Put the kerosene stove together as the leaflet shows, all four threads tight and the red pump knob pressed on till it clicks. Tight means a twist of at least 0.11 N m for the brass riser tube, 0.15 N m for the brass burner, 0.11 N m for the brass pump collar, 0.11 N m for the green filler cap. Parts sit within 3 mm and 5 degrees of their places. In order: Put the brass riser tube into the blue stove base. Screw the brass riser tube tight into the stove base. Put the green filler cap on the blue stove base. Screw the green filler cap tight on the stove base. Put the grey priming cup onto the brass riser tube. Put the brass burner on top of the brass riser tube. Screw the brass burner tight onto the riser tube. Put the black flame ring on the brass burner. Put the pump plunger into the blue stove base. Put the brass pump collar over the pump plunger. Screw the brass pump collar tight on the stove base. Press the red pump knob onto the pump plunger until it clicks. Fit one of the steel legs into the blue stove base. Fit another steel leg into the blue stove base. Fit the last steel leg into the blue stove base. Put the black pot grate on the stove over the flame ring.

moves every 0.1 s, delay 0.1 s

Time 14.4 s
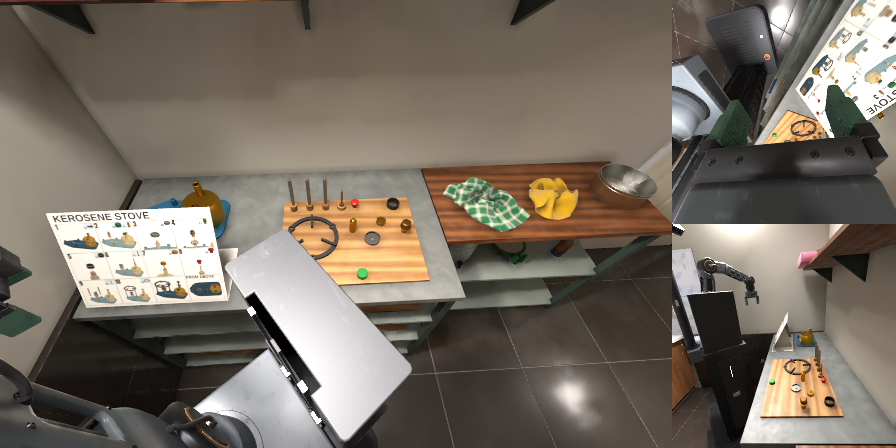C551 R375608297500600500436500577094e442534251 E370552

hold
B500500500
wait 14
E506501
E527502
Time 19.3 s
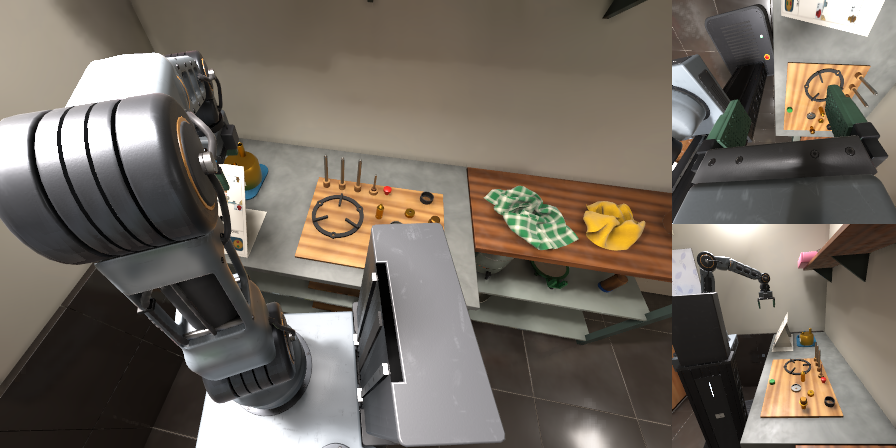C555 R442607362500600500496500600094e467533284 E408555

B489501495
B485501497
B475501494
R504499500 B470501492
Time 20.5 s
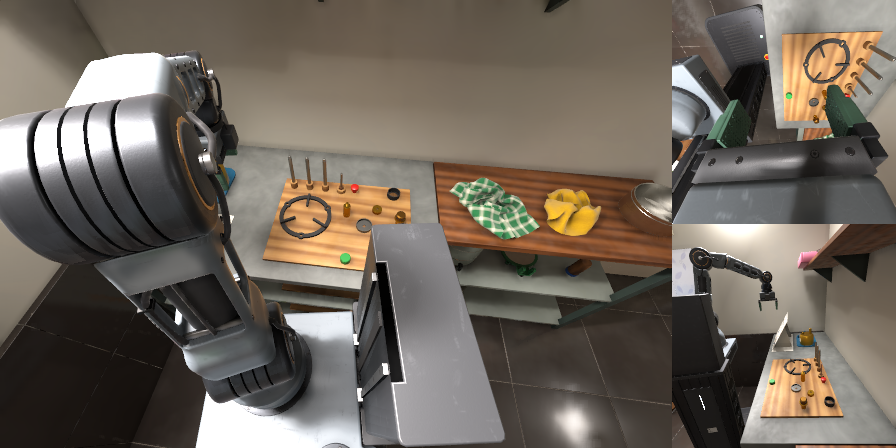C555 R442607361500600500496500600094e467533284 E408555

B494500498
B494500498
B493500497
B492500497
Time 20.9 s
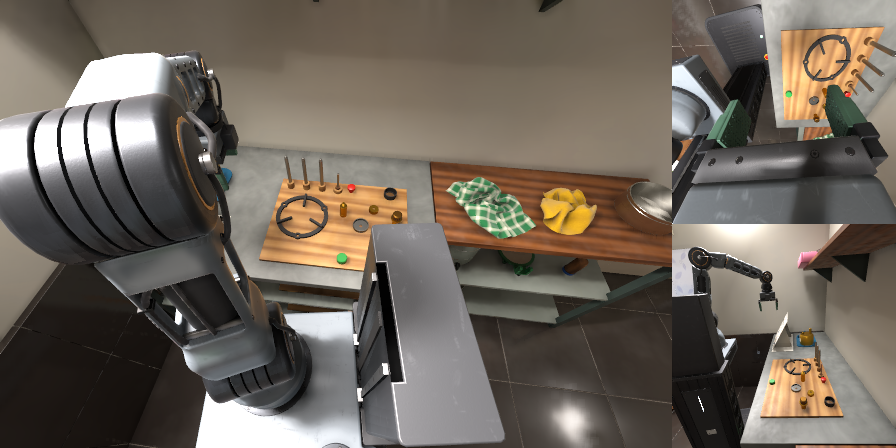C555 R442607361500600500496500600094e467533284 E408555

B491500497
B491500497
B490500497
B490500497
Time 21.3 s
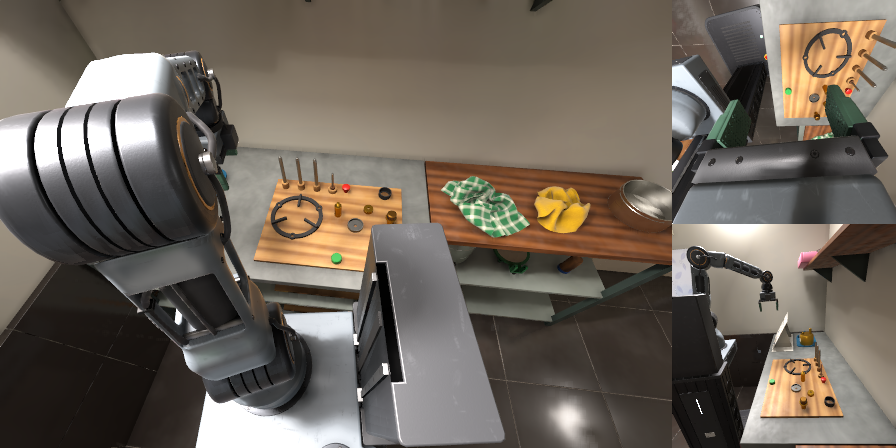C555 R442607361500600500496500600094e467533284 E408555

B490500497
B489500497
B489500497
B490500497
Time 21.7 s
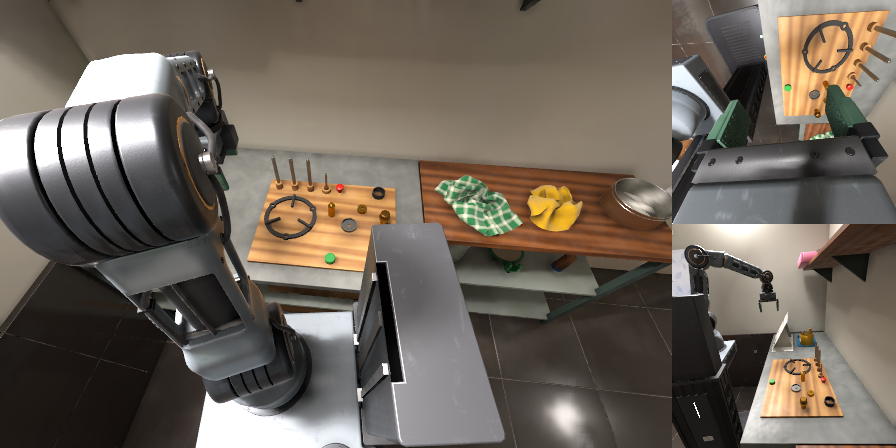C555 R442607361500600500496500600094e467533284 E408555

B490500496
B489500496
B489500497
B490500497
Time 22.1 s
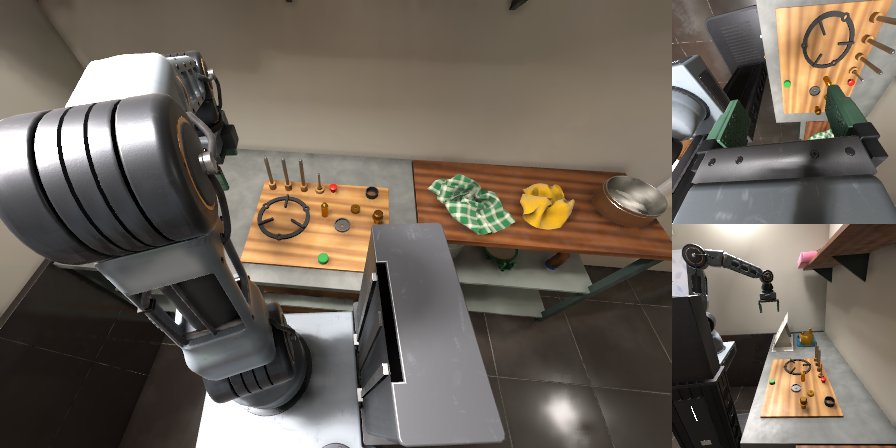C555 R442607361500600500496500600094e467533284 E408555

B491500497
B491500497
B491500497
B491500497
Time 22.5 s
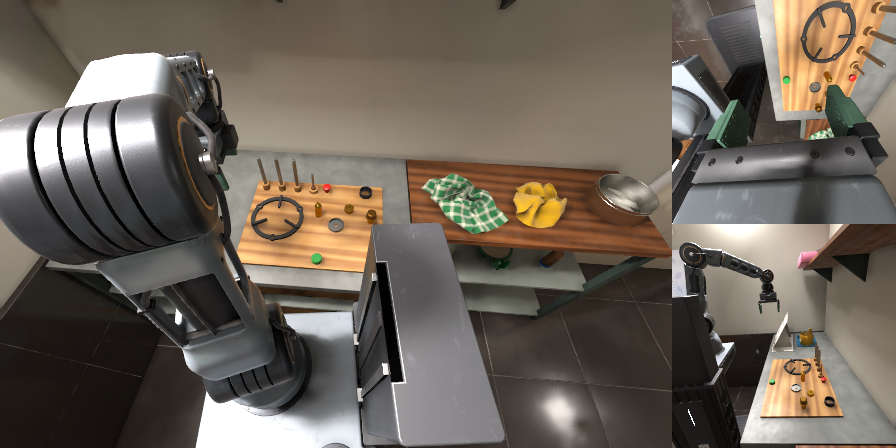C555 R442607361500600500496500600094e467533284 E408555

B492500498
B493500498
B494500498
B495500498
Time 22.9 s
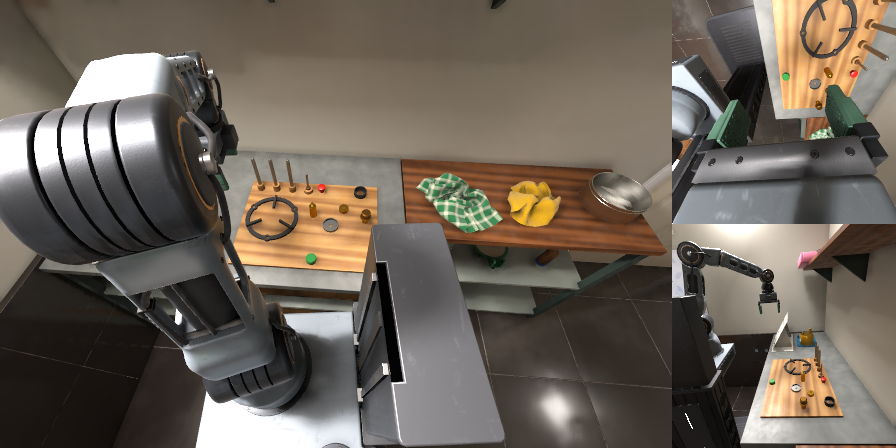C555 R442607361500600500496500600094e467533284 E408555

B496500499
B497500499
B497500499
hold
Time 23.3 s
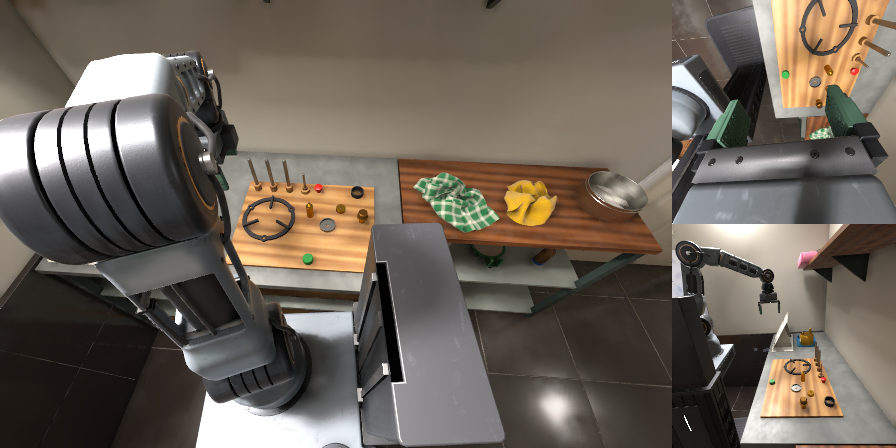C555 R442607361500600500496500600094e466533284 E408555

hold
hold
hold
hold
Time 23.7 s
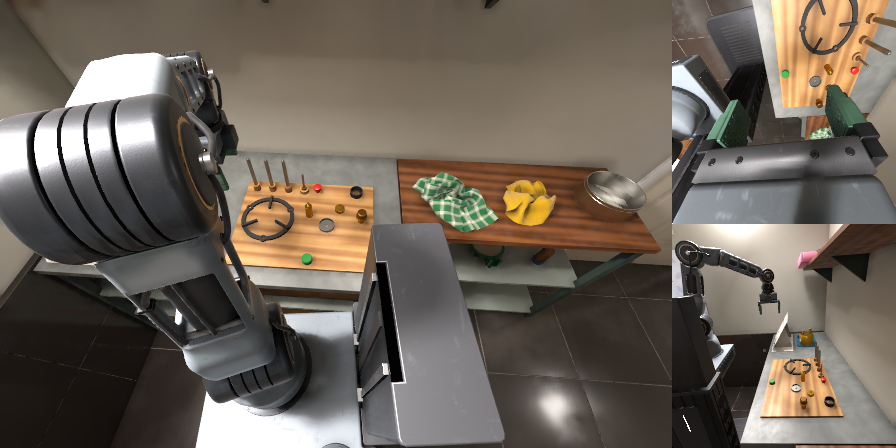C555 R442607361500600500496500600094e466533284 E408555

hold
hold
hold
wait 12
R505506505500502500500
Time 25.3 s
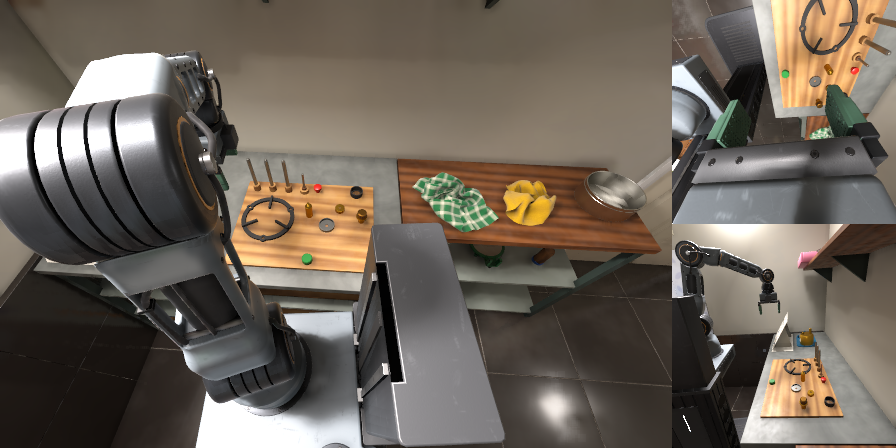C555 R442607361500600500496500600094e466533284 E408555

R510514511500504500500
R514522516500507500500
R515527519500509500500
R517529520500509500500
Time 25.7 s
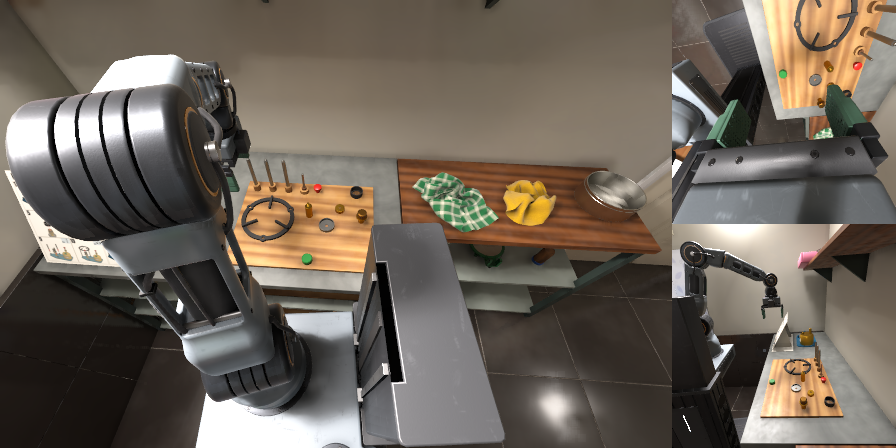C555 R447616368500600500506500600094e465535291 E408555

R519530521500509500500
R520529521500509500500
R520529521501509500500
R519528521501509499500
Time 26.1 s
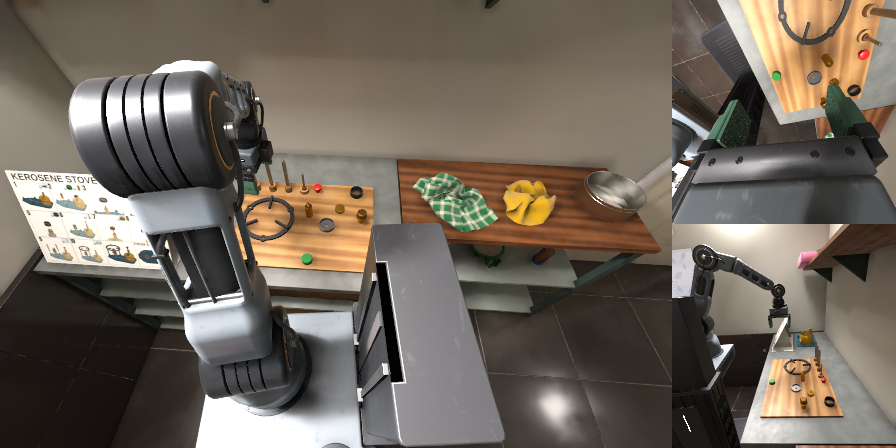C555 R456629377499600500520500598094e466539303 E408555

R519529520500509499500
R519529520500508500500
R520530521501509500500
R520529521501509500500
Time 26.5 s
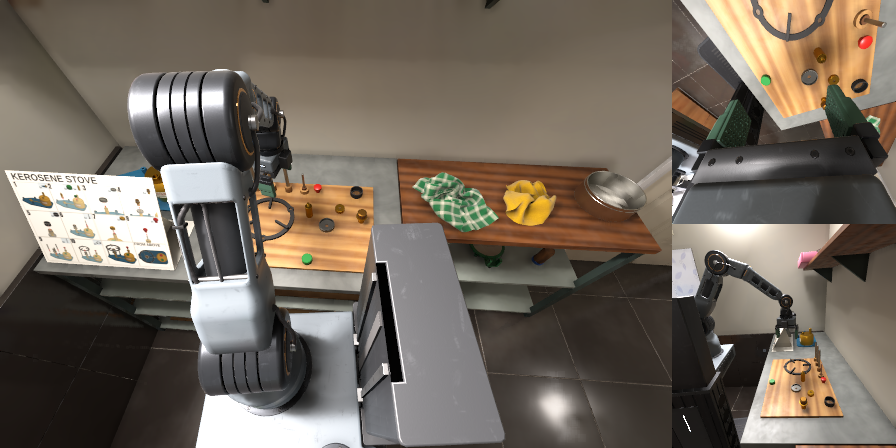C555 R464642386500600500533500594094e468545316 E408555

R519528521500509500500
R519527520500509500500
R519527520501509500500
R517524517501508499500
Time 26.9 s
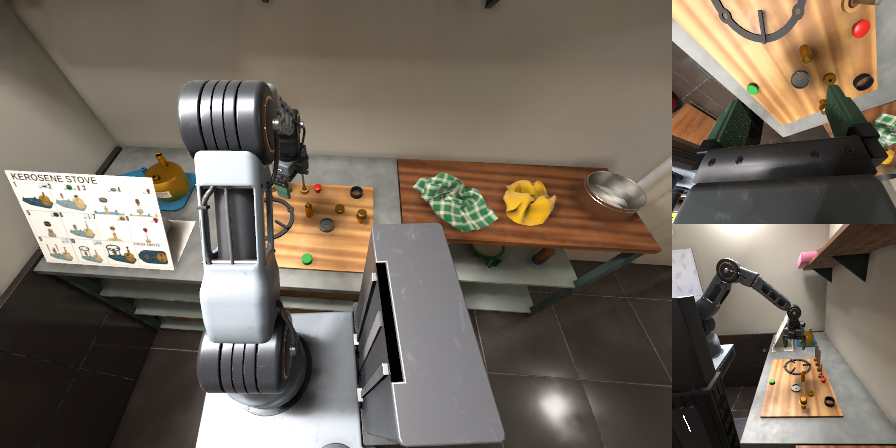C555 R473654395499600500546501589094e471554327 E408555

R514519514500506499500
R510513511500504500500
R507508508501503500500
R504504504
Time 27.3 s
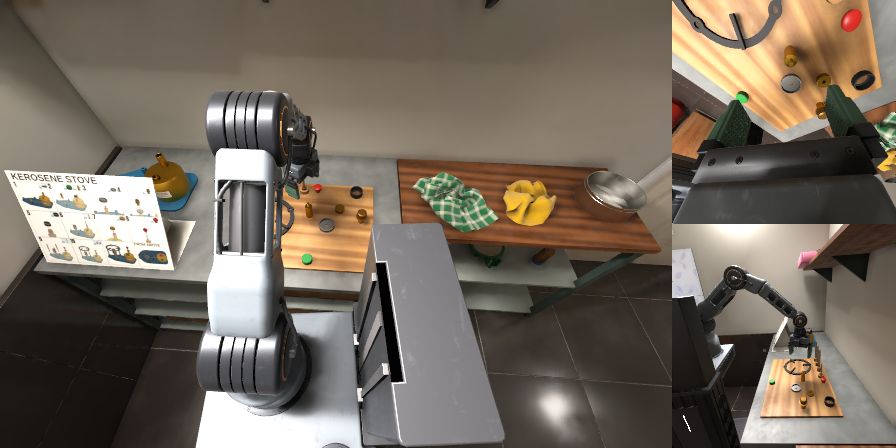C555 R478661400500600500552500585094e474560332 E408555

hold
R500499500500500500500
hold
R499500500500501500460
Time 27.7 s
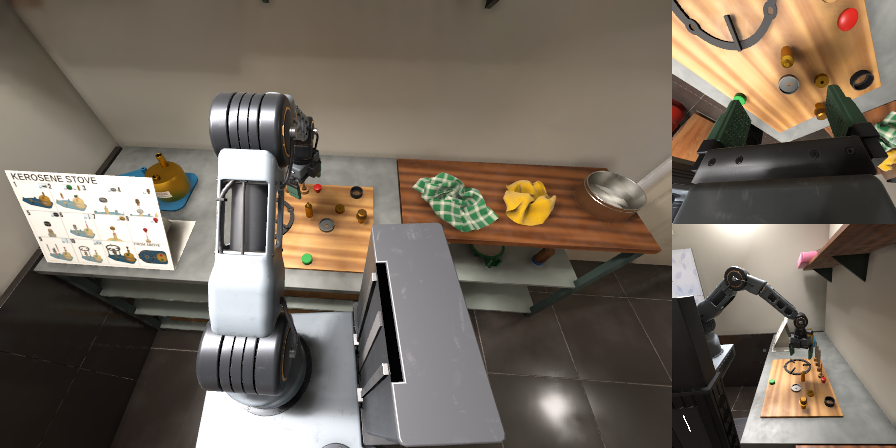C555 R478661401500600500552500585094e474560333 E408555

R499503500500504500460
R499507500500507500460
R500510501500511500500
R500512502500514500500
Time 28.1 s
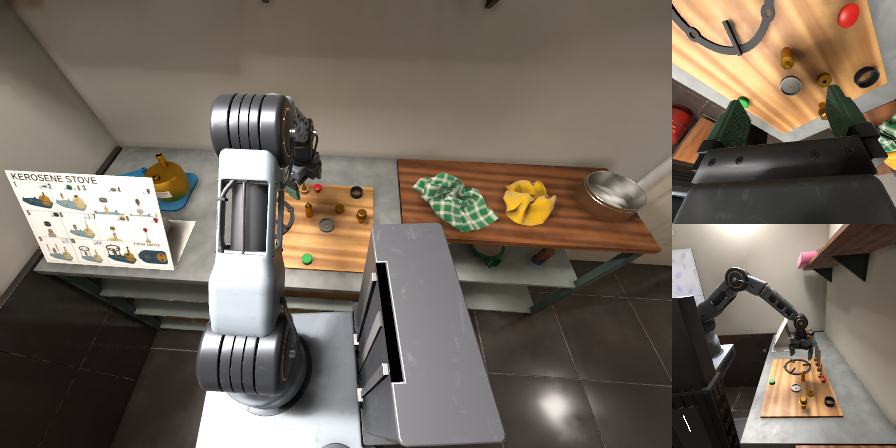C555 R478663401500600500561500579094e474562334 E408555

R500512502500516500500
R500512502500516500500
R500512502500515500463
R500512502500515500500
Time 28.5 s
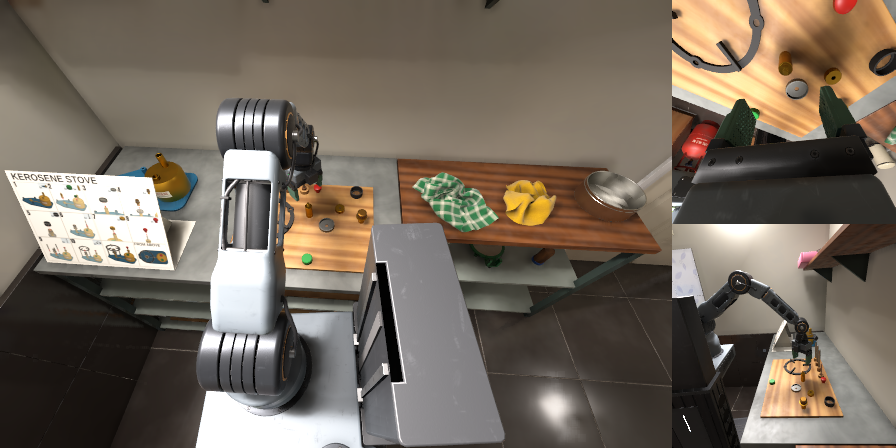C555 R478669402500600500578500562071e474565337 E408555

R500512501500516500500
R500512501500516500500
R500513502500515500500
R500514502500515500500
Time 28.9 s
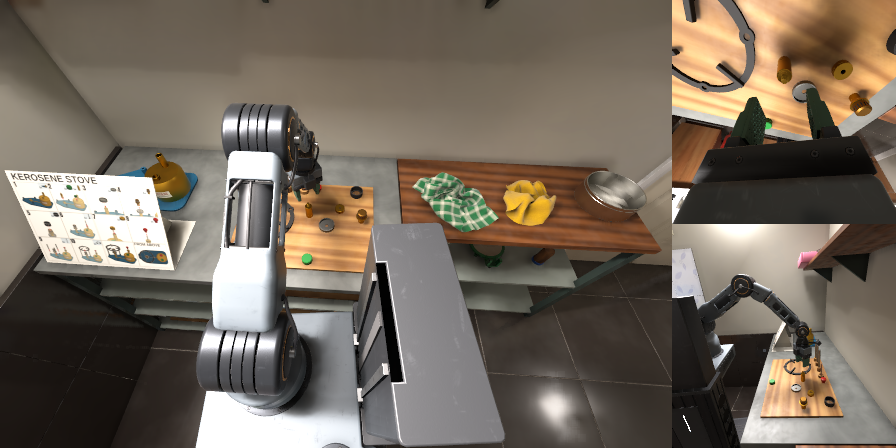C555 R478674403500600500591500542052e474569339 E408555

R500513501500516500500
R499511501501515500500
R499510501501513500500
R499510501500511500500
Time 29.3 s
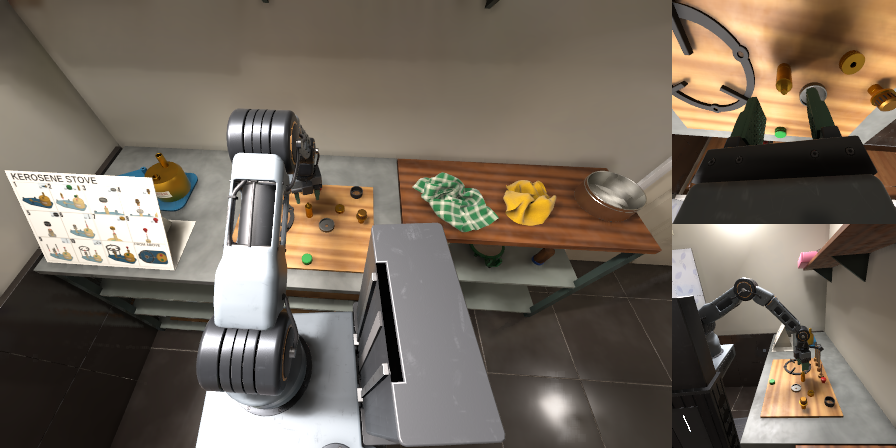C555 R478680403500600500598500520052e474572341 E408555

R500507501500508500500
R500505501500506500500
hold
hold
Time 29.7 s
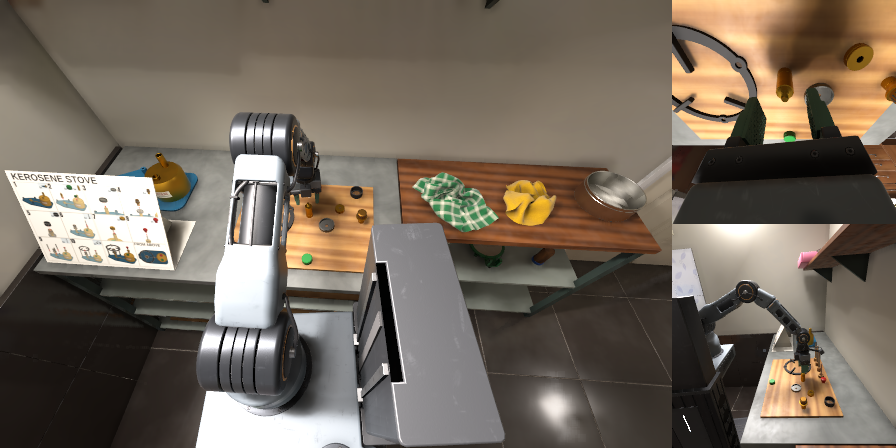C555 R478682403500600500599500511052e474574342 E408555

hold
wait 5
R500504500
R500508500
R500512500
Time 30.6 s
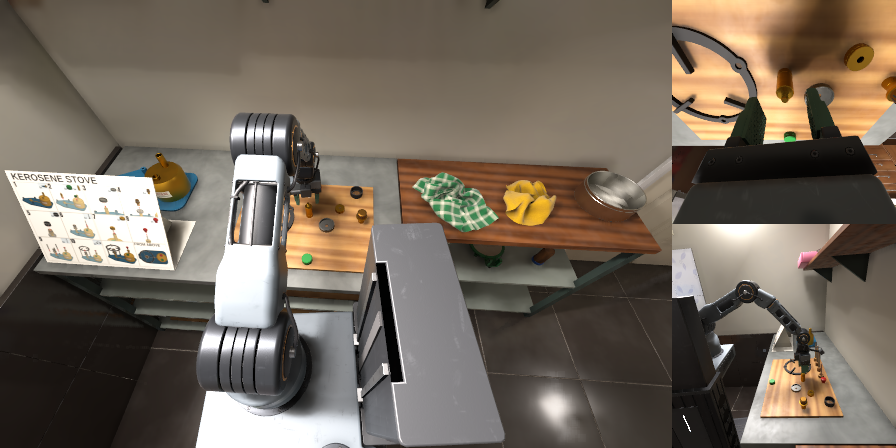C555 R478683403500600500599500511052e474575343 E408555

R500515500
R500517499
R500516499
R500514499
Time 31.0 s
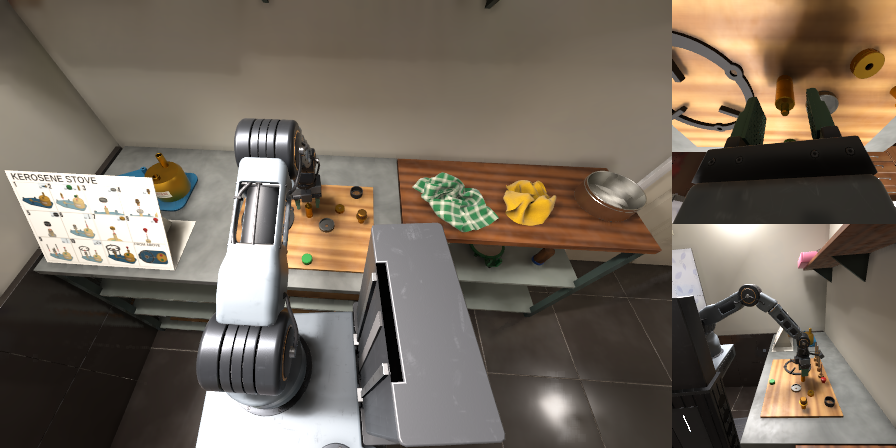C555 R478690403500600500599500511052e474580345 E408555

R500511498
R500509498
R500505499
R500502500
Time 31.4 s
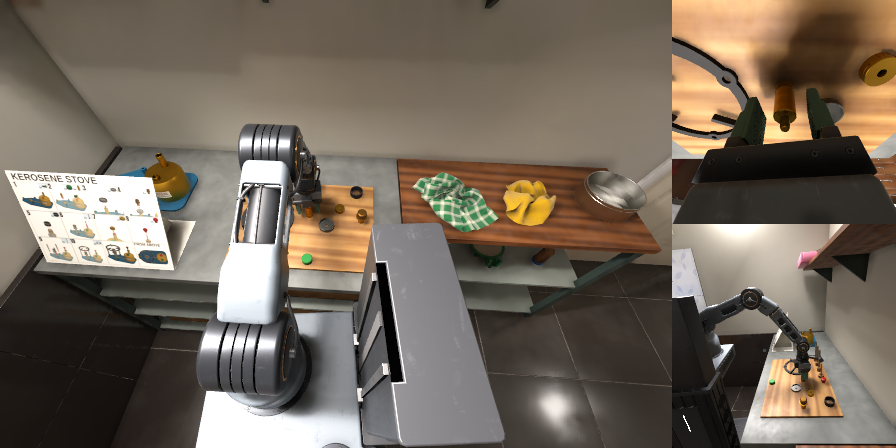C555 R478695403500600500599500511052e474582346 E408555

R500501500
hold
hold
hold
R500500500500500500495
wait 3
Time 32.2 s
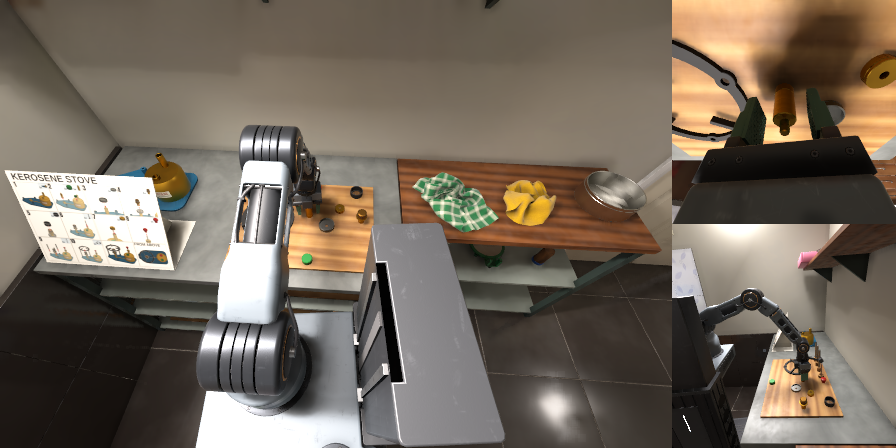C555 R478695403500600500599500511052e474582346 E408555

hold
R500500500500500500495
hold
R500500500500500500495
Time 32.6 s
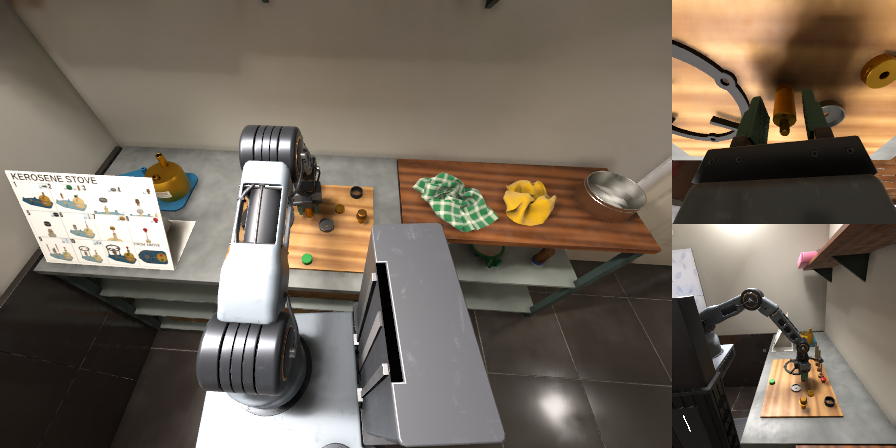C555 R478695403500600500599500511042e474582346 E408555

hold
R500499500500500500495
hold
R500500499500500500495
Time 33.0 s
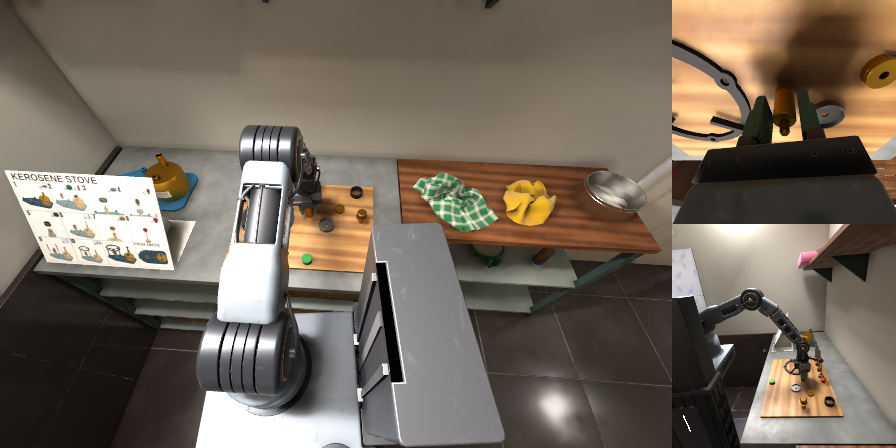C555 R478695403500600500599500511032e474582346 E408555

hold
R500500500500500500495
hold
R500500500500500500495
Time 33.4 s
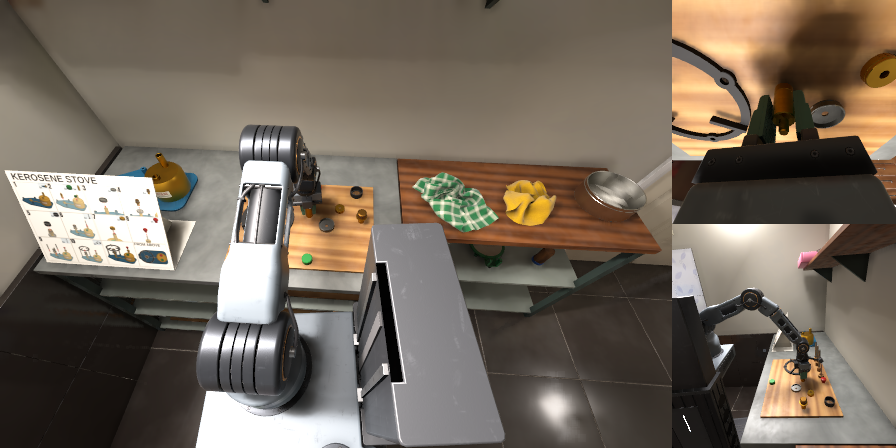C555 R478695403500600500599500511024e474582346 E408555

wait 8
R500490500500499500500
R501480500500497500500
R500473501500494500500
R499471501500490500500
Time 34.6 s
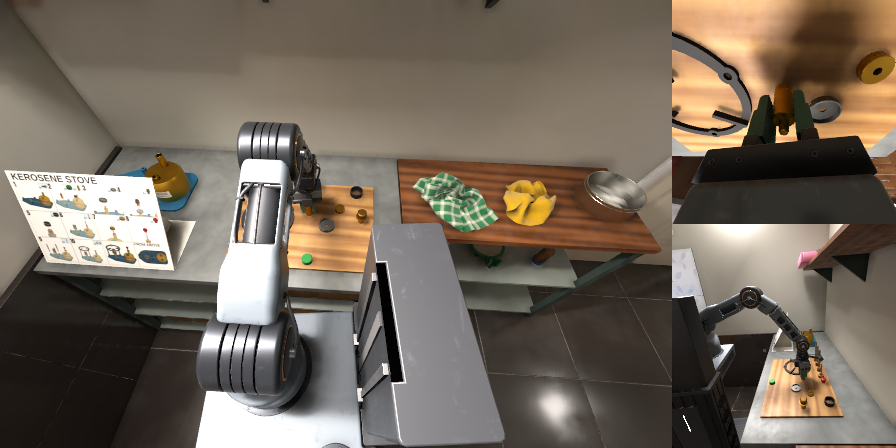C555 R478690403500600500599500515024e474577344 E408555

R499472502500486500500
R500476502500484500500
R500478502500484500500
R500477502500483500500
